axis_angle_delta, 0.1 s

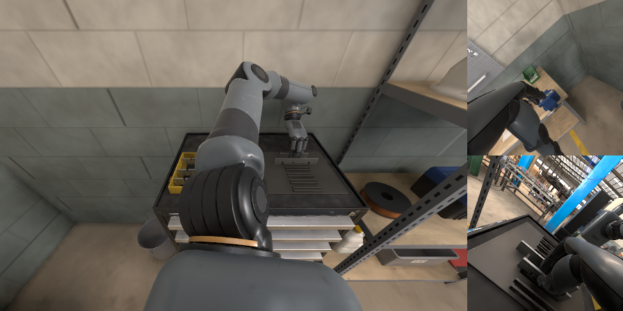R -159 -629 30, -1 18 -98, -15 97 18, 0, tips 17 39 123, 24 55 125, 6 54 124, -13 41 65. L 498 -42 337, 0 0 -100, -100 0 0, 96, tips 17 13 122, 29 -106 123, 6 -107 125, -18 -107 121. Head -85 39. Camera 58 -86 437, 7 -77 -63, -100 -9 0

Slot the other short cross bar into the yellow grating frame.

right position: 0.0 0.0 0.0; thumb: 0.5 3.4 -1.9; index: -0.2 -1.9 -0.9; middle: 0.0 -1.6 -1.0; ring: 0.0 0.0 -0.3
left rotation: -0.15 0.05 0.99 0.1
